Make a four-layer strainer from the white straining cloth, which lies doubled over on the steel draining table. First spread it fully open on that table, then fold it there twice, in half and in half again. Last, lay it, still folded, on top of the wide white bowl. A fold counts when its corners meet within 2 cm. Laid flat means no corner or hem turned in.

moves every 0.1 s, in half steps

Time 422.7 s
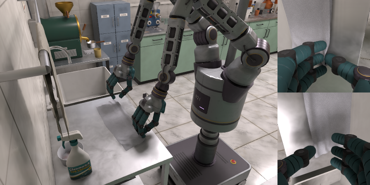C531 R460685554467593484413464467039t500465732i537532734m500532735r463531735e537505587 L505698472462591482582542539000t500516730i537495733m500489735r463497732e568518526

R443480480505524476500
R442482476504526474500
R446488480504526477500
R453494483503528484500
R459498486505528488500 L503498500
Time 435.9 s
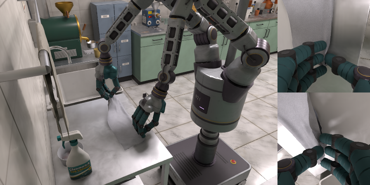C531 R447683548500600500403500522000t500486731i537502732m500514736r463502732e530519562 L505698473462591482582542539000t500516730i537495733m500489735r463497732e568518526

R444526491 L501498498
R454526492
R467524492
R478524494
R487526494
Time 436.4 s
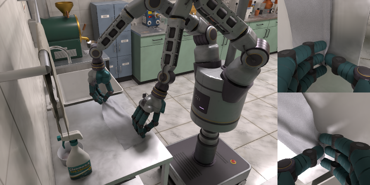C531 R437691546502600500403501522000t500486731i537502732m500514736r463502732e522531560 L505698472462591482582542539000t500516730i537495733m500489735r463497732e568518526

R493528496
R503526497
R514526496
R520522496
R518516494
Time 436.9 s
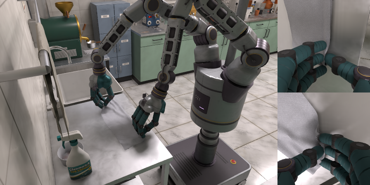C531 R438698545500600500403500522000t500486731i537502732m500514736r463502732e519535559 L505698472462591482582542539000t500516730i537495733m500489735r463497732e568518526

R517512496
R514510496
R510506498
R508504497
R507506498
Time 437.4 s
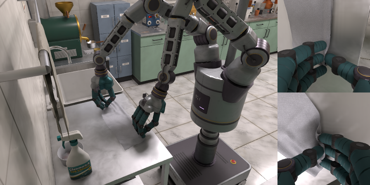C531 R440700545500600500403500522000t500486731i537502732m500514736r463502732e520535558 L505698472462591482582542539000t500516730i537495733m500489735r463497732e568518526

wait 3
Rt500507497i500501500m500491496
Rt500500499i500508502m500498498r500508502
Rt500486501i500523503m500512499r500519502
Rt500476502i500531502m500516499r500528502
Rt500477501i500525500m500520499r500520500
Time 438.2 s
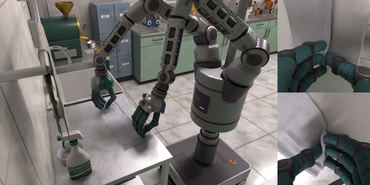C531 R440701544500600500403500522014t500478731i537519734m500520734r463517734e520535558 L505698472462591482582542539000t500516730i537495733m500489735r463497732e568518526

Rt500479501i500521500m500521501r500521501
Rt500485501i500514500m500516501r500511501
Rt500488501i500510500m500512501
Ri500499500m500509501r500501500
R500500500t500502499m500500501r500497499
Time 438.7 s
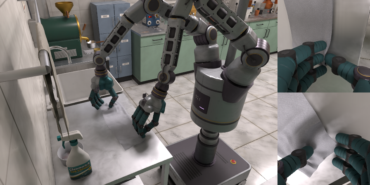C531 R440701545500600500403500522055t500458731i537542734m500540734r463536735e520536558 L505698472462591482582542539000t500516730i537495733m500489735r463497732e568518526

R497500503t500513497i500492499m500493499r500493498
R496500502t500522494i500490497m500488498r500490497
R496500502t500521494i500491497m500489497r500490497
R494498500t500513497i500494499m500492499r500494499
R496496502t500503501m500497501
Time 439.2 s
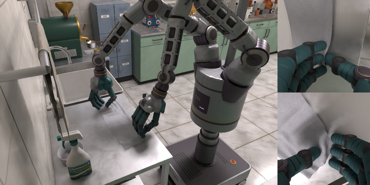C531 R438702545500600500403500522021t500479726i537529732m500528731r463525731e519537559 L505698472462591482582542539000t500516730i537495733m500489735r463497732e568518526

R496496502t500496504i500500502m500500502r500500502
R496496502t500494504
R496498502t500495503
R496498502t500496502m500501501
R494498500t500496502i500500501r500500501
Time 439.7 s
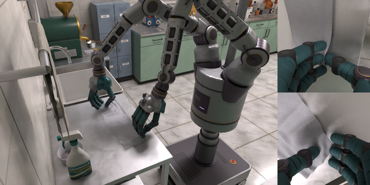C531 R437701545500600500403500522025t500474730i537529733m500527733r463525733e518538559 L505698472462591482582542539000t500516730i537495733m500489735r463497732e568518526

R493498502m500501501
R496500502t500497501
R496500502
R496500502
R496500502m500501501
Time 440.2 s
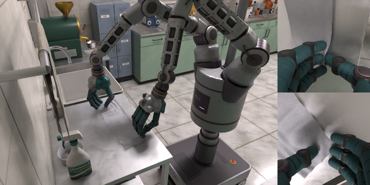C531 R435701546501600500403501522029t500471731i537529734m500528734r463525734e517539560 L505698472462591482582542539000t500516730i537495733m500489735r463497732e568518526

R497500500
hold
hold
hold
R503492500
R503484500
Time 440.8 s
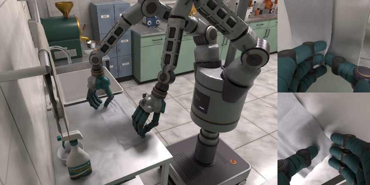C531 R434701546501600500403501522029t500471731i537529734m500528734r463525734e517539560 L505698472462591482582542539000t500516730i537495733m500489735r463497732e568518526

R503472500
R504462498t500496501i500501500m500502500r500505500
R503452497t500491501i500507500m500508500r500511500
R501446498
R503436500i500505500
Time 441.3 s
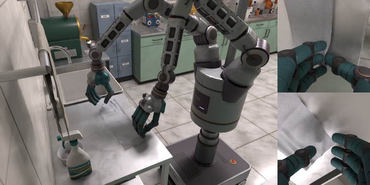C531 R434691546500600500403500522042t500464732i537534734m500534734r463534734e520533561 L505698472462591482582542539000t500516730i537495733m500489735r463497732e568518526

R503434500m500502500
R501454498
R503482500
R503498500
hold
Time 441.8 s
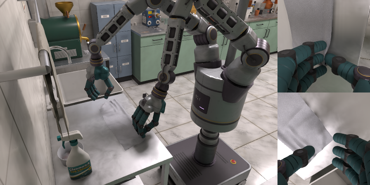C531 R434683546500600500403500522046t500462732i537536734m500536735r463536734e523528562 L505698472462591482582542539000t500516730i537495733m500489735r463497732e568518526

hold
hold
R503496500
R500498500
hold
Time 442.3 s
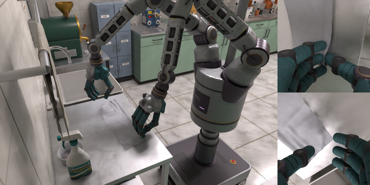C531 R434683546500600500403500522046t500462732i537536734m500536735r463536734e523529562 L505698472462591482582542539000t500516730i537495733m500489735r463497732e568518526

hold
hold
Rt500499500i500501501r500501501
Rt500488504i500517504m500512504r500517504
Rt500465508i500560505m500537507r500560505
Rt500437504i500602487m500560503r500602487
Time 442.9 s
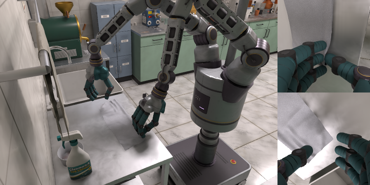C531 R434683546500600500403500522071t500450736i537556740m500549739r463557740e523529562 L505698472462591482582542539000t500516730i537495733m500489735r463497732e568518526

Rt500436498i500596476m500560497r500596476
Rt500451493i500560475m500546493r500560475
Ri500527483r500524485
Rt500487496i500516488m500511497r500517487
Rt500491497i500512491
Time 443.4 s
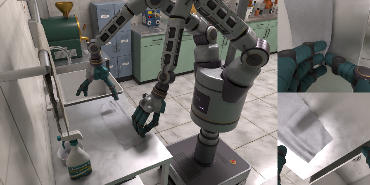C531 R434683546500600500403500522202t500384734i537656713m500615735r463655714e523529562 L505698472462591482582542539000t500516730i537495733m500489735r463497732e568518526

Rt500494498i500508494
R504496498t500503499m500497500
R503496497500508500500t500511500m500492500r500501499
R502496494502516501500t500512500m500488500
R502496494502520501500t500510500m500489500
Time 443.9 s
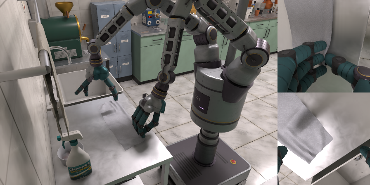C531 R434683546500600500404500528190t500390732i537664707m500608735r463664707e523529561 L505698472462591482582542539000t500516730i537495733m500489735r463497732e568518526

R505496491500520500500t500508500m500489500
R504496493500520500500t500506500m500489500
R502496494500518500500t500506499m500489499
R502496494500518500500t500506499m500489499
R502496494500518500500t500507499m500488500
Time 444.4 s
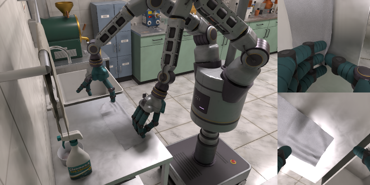C531 R434683544500600500411500545162t500400732i537664707m500590734r463664707e524530558 L505698472462591482582542539000t500516730i537495733m500489735r463497732e568518526

R502496494500518503500t500508500m500487500
R502496494500516503500t500509500m500487501
R502496494500516500500t500509500m500487500
R502496494500516500500t500510500m500488500
R502496494500516500500t500510500m500488500
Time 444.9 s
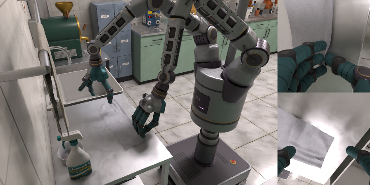C531 R434683543500600500420500559131t500412732i537664707m500571734r463664707e524530555 L505698472462591482582542539000t500516730i537495733m500489735r463497732e568518526

R502496494500516500500t500510500m500488500
R501496496500514500500t500510500m500488500e499514483
R503498497500514500500t500511500m500488500
R504498495500512500500t500511500m500488500
R504496495502512501500t500510500m500488500
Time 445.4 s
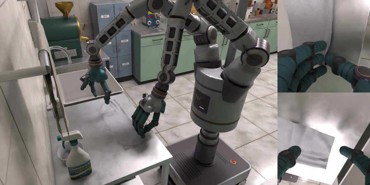C531 R434683542501600500429500570098t500426732i537664707m500553735r463664707e525532552 L505698472462591482582542539000t500516730i537495733m500489735r463497732e568518526

R502496494502512501500t500511500m500488500
R504496495500512500500t500512500m500488500
R503498497500510500500t500512500m500489500
R501498498499508502500t500512500m500495500
R503496497499508502500t500512500m500497500
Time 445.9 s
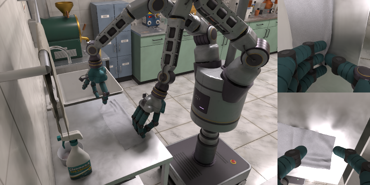C531 R433684541500600500436500577066t500442732i537664707m500536735r463664707e525532550 L505698472462591482582542539000t500516730i537495733m500489735r463497732e568518526

R504496498502508501500t500512500
R503496497502506501500t500512500
R504498495500506500500t500512500m500499500
Rt500502499m500495499r500499501
R504498498500504500500t500507498i500497503m500485496r500494505
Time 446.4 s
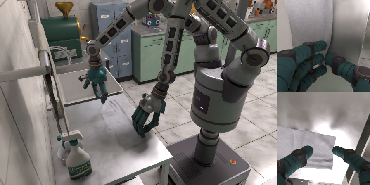C531 R434684541500600500441500581048t500458732i537664707m500534734r463664707e526532549 L505698472462591482582542539000t500516730i537495733m500489735r463497732e568518526

Rt500504500i500501499m500501500r500500499
Rt500507499i500499501m500495499r500498502
R501496498t500502501i500502498m500508502r500504497
hold
R503498500i500501499
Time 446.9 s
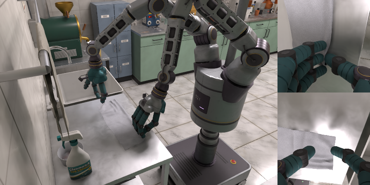C531 R433684540500600500442500582042t500463732i537662709m500532734r463664707e526533549 L505698472462591482582542539000t500516730i537495733m500489735r463497732e568518526

Ri500503497
R504500498
hold
R503500500i500504496
hold
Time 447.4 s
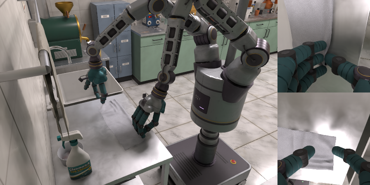C531 R434685540500600500442500582044t500462732i537661709m500534734r463664707e525533549 L505698472462591482582542539000t500516730i537495733m500489735r463497732e568518526

R503500500
R501500498
R503502500
R503500500
R503500500
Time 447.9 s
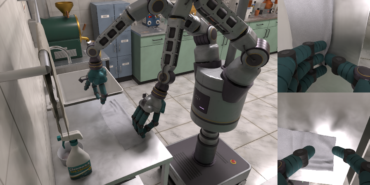C531 R434686540500600500442500581044t500462732i537661709m500534734r463664707e525534549 L505698472462591482582542539000t500516730i537495733m500489735r463497732e568518526

R503500500
R503502500
R503502500
R501502498
R501502498
